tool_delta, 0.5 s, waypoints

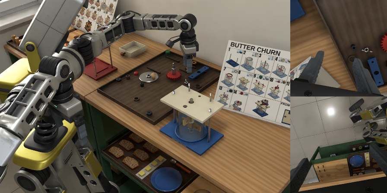R -260 638 747, 0 100 0, -71 0 70, 110. L 132 796 1332, 0 100 0, -13 0 99, 53. Base. Camera 970, -4 58 81, 100 7 0

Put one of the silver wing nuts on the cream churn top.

R500500500 L492577559499499506500 B500500500
